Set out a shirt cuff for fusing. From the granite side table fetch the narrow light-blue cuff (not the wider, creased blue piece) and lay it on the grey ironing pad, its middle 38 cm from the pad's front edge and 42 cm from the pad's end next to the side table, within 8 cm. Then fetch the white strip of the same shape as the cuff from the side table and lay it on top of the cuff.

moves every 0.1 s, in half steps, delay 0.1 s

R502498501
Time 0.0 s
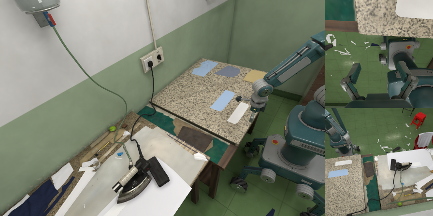C542 R597674406500600500557500582070

R499498510
R495496528
R491496541500502500500
R487498548
R486498554500502500500
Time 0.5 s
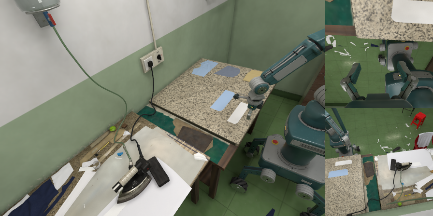C542 R595674412500600500558500582070

R484498560500502500497
R483500564
R481502570501502502500
R480506573501504502500
R479508577500504500500
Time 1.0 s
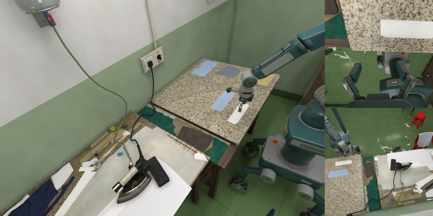C542 R590675429500600500559500580067

R479510579
R478512581502502501497
R478514583502504501500
R478516581
R479520577
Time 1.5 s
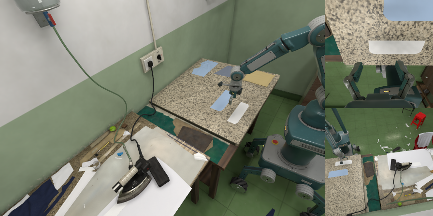C542 R583679451500600500562500579064

R479526573502504501500
R479532571
R481534565499502502497
R484538554499502502500
R487542548
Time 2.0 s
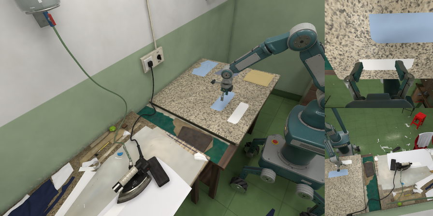C542 R577687470500600499564501577061

R491544541502502501500
R492544531502502501500
R494542521
R498538514499502502500
R500526508
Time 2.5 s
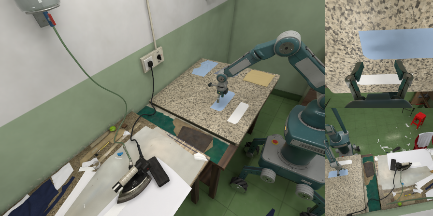C542 R574700479500600500565500576061

hold
hold
hold
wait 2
R502494499
hold
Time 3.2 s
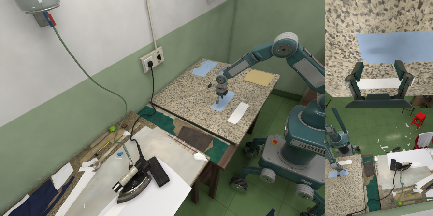C542 R574702479500600500565501576061

hold
hold
R499514502
R498530501
R496538501
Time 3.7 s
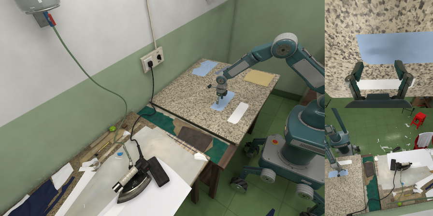C542 R574705479500600499565500576061

R496536499
R500530500
R502522501
R502516501
R502512501
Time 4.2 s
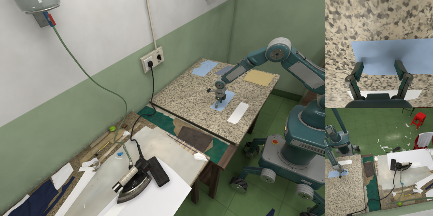C542 R573713479500600499565500576061

R502508501
R502504501
R502502501
R502502501500500500497
hold
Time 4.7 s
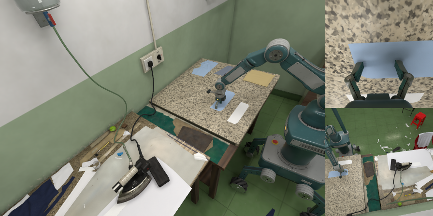C542 R573715479500600500565500576061

hold
hold
hold
R502500499500500500493
R502498499500500500490
hold
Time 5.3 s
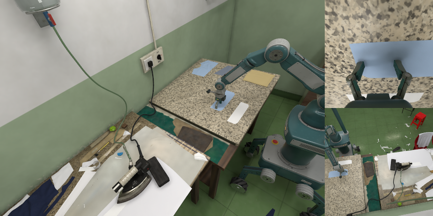C542 R572715479500600500565500576055

R504502499500500500490
R504500499500500500490
R504502499498500499492
hold
R502502499500500500495
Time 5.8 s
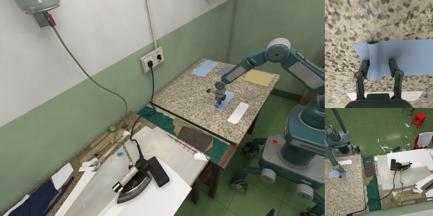C542 R572714479500600500565500576038

hold
R504502499500500500494
hold
R504502499498500499494
hold
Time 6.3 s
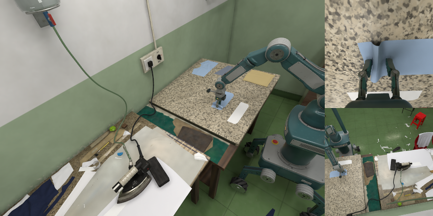C542 R572713479500600500565500576028

R502502499500500500495
hold
R504502499
R504502499500502500495
hold
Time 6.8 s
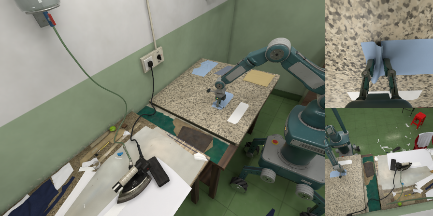C542 R573713479500600500565500576018

R502500499
R502500499498500499493
R502500501498500499493
R504500501
R504500499500500500495
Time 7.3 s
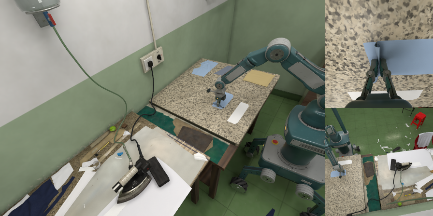C542 R572713479500600500566500575003

hold
hold
hold
hold
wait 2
R504484501
